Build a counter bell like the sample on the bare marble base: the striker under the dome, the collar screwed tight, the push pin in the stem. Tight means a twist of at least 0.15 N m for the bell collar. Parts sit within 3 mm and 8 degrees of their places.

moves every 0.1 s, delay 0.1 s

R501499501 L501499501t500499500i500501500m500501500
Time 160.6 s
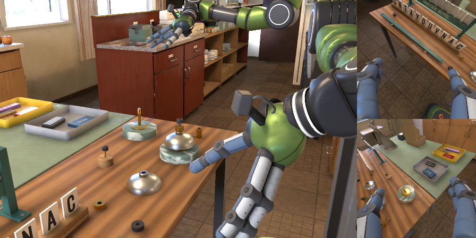C520 R483540567427554459455507589126t500425646i512574647m488574647e592514565 L514560350432573490478492597126t500575645i512426647m488426647e578513422

L499501508t500498501
L496503519499501499500t500492503i500506502m500506502
L492506534498502497500t500496500i500504500m500504500
L489508549497504496500t500497499i500505500m500505500
L488509561497507495500t500492498i500509499m500509499
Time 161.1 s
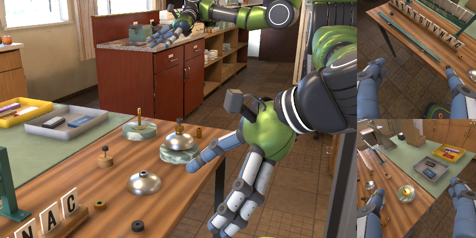C520 R483540567427555459455507589126t500425646i512574647m488574647e592514565 L511562359434575490479495598120t500569646i512432647m488432647e579515429

L489508568498509494500t500498500i500502500m500502500
L490507571499511494500t500490502i500507501m500507501
R502500500 L491506573499512493500t500495500i500505500m500505500
L492505573500513493500t500491499i500510499m500510499
L493505574500513493500t500493498i500509499m500509499
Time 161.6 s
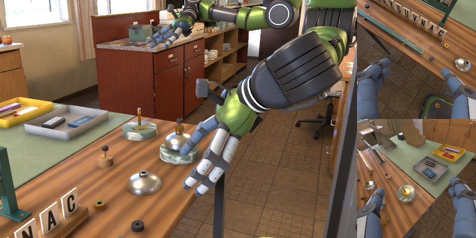C520 R483540567427555459455507589126t500425646i512574647m488574647e592514565 L507565386440580497493498600099t500559646i512442647m488442647e584517446

L493504573501514493500t500491499i500510499m500510499
L494504574501514492500t500498500i500502500m500502500
L494503573501515492500t500490500i500508500m500508500
R501499500 L495504574501515493500t500496500i500504500m500504500
L495503573501515493500t500489500i500512500m500512500
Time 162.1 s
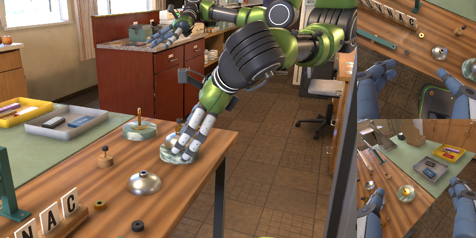C520 R483540567427554459455507589126t500425646i512574647m488574647e592514565 L504567416450586507512498599077t500547646i512453647m488453647e592516454

L496504574501515493500t500497500i500503500m500503500
L497503573501515493500t500490499i500507500m500507500
L498503574501514494500t500495500i500506500m500506500
L499503574501514495500t500488500i500512500m500512500
L502503574500513496500t500496500i500504500m500504500
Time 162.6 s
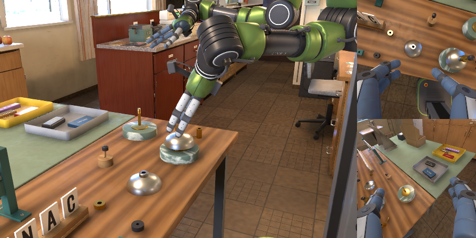C520 R483540567427554459455507589126t500425646i512574647m488574647e592514565 L503569446461591516530496595056t500537646i512464647m488464647e599516453

L506502574500512497500t500491498i500506499m500506499
L511502573500511499500t500496500i500504500m500504500
L516502572500510500500t500496500i500510500m500510500
L520501572501510502500t500497501i500504500m500504500
L523501571501509503500t500496500i500505500m500505500
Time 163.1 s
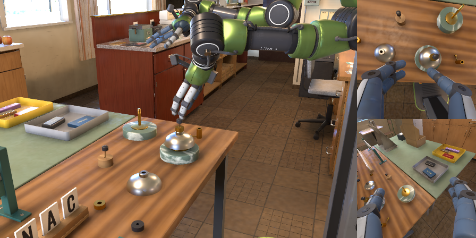C520 R483540567427554459455507589126t500425646i512574647m488574647e592514565 L507570475466592520544497590038t500529645i512473647m488473647e604515448

L525501571502509504500t500496500i500503500m500503500
L526501570502509505500t500493498i500507499m500507499
L526500570502509505500t500498500i500502500m500502500
L526500568502508505500t500494499i500505499m500505499
L526500566502508504500t500502501i500499500m500499500
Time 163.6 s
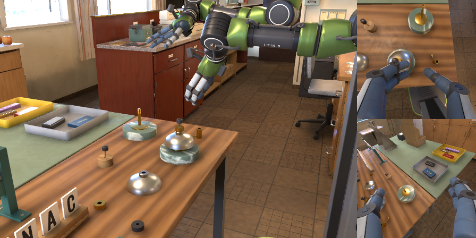C520 R483540567427554459455507589126t500425646i512574647m488574647e592514565 L516570502463590524554499584027t500523645i512478646m488478646e606514438

L523500559502507504500t500502501
L520500549502506503500
L514500534502504503500
L508500519i500499501m500499501
hold
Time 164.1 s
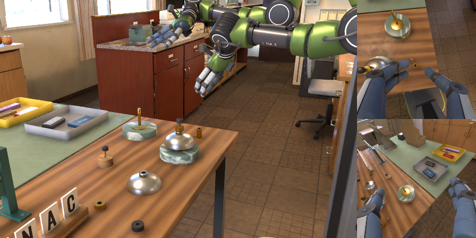C520 R483540567427554459455507589126t500425646i512574647m488574647e592514565 L523570521461588528560501580030t500524645i512477646m488477646e600515435

L502500502501501500500
hold
hold
hold
R501502499 L501502500
R501508499e500509500 L501508500e500509501
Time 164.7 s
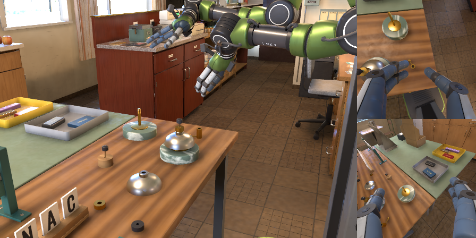C520 R483540567427554459455507589126t500425646i512574647m488574647e592514565 L524570521461587529561500579031t500524645i512476647m488476647e600515435

R501517499e500518500 L501517500e500518500
R501527500e500526500 L501527499e500526501
R501533500e500528500 L501533499e499529501
R501533500e500529500 L501533499e499529501
R501531500e500529500 L501531500e499529501
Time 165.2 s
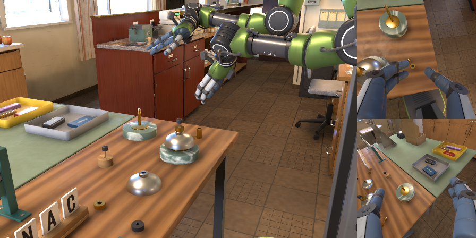C520 R483549567427554459455507589126t500425646i512574647m488574647e592523565 L524579521461587529561500579031t500524645i512476647m488476647e600523435

R501528499e500529500 L501528500e500529501
R501525499e499529500 L501525500e500529500
R501519499e499526500 L501519499e500527500
hold
hold
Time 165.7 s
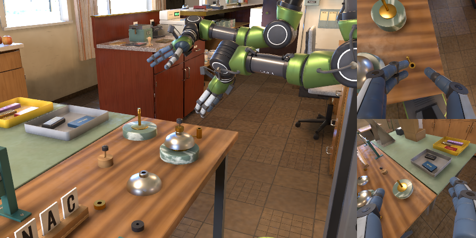C520 R483560567427555459455507589126t500425646i512574647m488574647e592534565 L524590521461587529561500579031t500524645i512476647m488476647e600534435

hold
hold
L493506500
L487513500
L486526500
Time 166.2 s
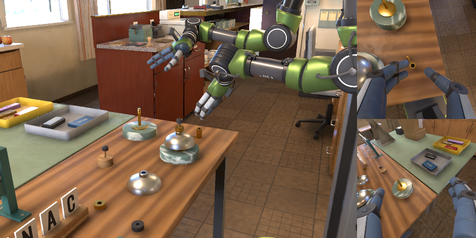C520 R483560567427554459455507589126t500425646i512574647m488574647e592534565 L522592521461587529561500579031t500524645i512476647m488476647e599535436

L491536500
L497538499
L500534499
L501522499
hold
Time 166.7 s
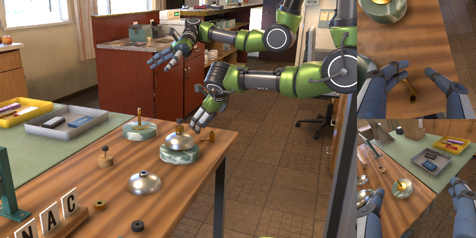C520 R483560567427554459455507589126t500425646i512574647m488574647e592534565 L520605521461587529561500579031t500524645i512476647m488476647e596536439

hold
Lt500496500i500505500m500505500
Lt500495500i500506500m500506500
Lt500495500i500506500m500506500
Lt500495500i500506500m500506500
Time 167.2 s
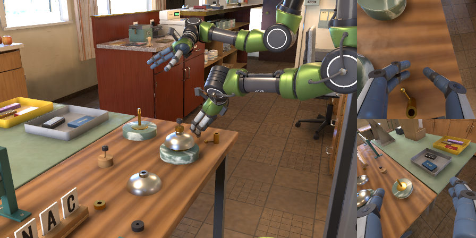C520 R483560567427554459455507589126t500425646i512574647m488574647e592534565 L520606521461587529561500579021t500520645i512481647m488481647e596536439

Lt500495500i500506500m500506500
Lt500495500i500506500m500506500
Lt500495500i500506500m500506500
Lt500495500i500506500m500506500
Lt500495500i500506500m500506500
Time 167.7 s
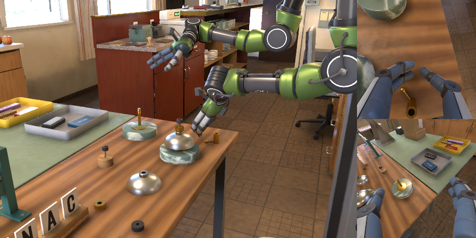C520 R483560567427554459455507589126t500425646i512574647m488574647e592534565 L520606521461587529561500579006t500513646i512490647m488490647e596536439

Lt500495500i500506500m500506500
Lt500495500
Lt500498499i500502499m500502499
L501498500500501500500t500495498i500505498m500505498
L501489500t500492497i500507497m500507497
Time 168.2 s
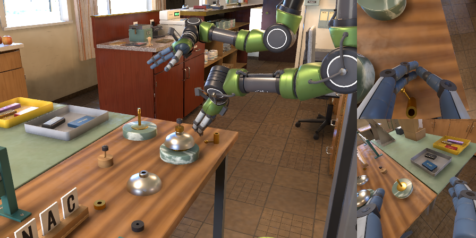C520 R483560567427554459455507589126t500425646i512574647m488574647e592534565 L520606521461587529561500579000t500507645i512496646m488496646e596536439

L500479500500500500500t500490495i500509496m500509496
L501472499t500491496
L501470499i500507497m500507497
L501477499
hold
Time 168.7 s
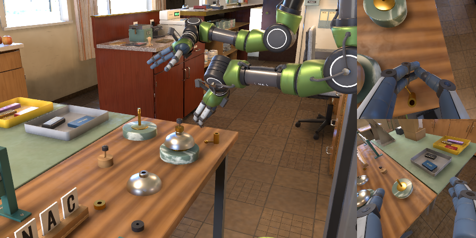C520 R483560567427554459455507589126t500425646i512574647m488574647e592534565 L520597521461587529561500579000t500504644i512498646m488498646e598535438

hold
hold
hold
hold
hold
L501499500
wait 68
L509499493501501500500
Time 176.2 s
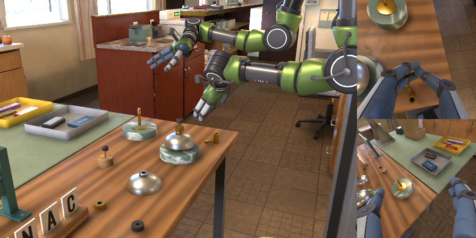C520 R483560567427554459455507589126t500425646i512574647m488574647e592534565 L520595521461587529561500579000t500504644i512498646m488498646e598535438

L517498487501502500500t500494497i500504497m500504497
L527498478500503500500t500504500i500495500m500495500
L532497474500503500500t500505501i500494500m500494500
L532498474500503500500t500514502i500487501m500487501
L528498478t500518501i500482501m500482501
